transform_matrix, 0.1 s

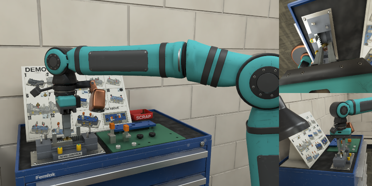R 588 352 66, 0 0 -100, 98 -19 0, 15. Camera -133 594 323, 79 -58 -18, -59 -81 1
matrix: 0.188 0.982 -0.003 0.588 0.982 -0.188 -0.003 0.352 -0.004 -0.002 -1.000 0.066; gripper: 0.015

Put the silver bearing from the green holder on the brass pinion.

matrix: 0.188 0.982 -0.003 0.588 0.982 -0.188 -0.003 0.351 -0.003 -0.002 -1.000 0.056; gripper: 0.000
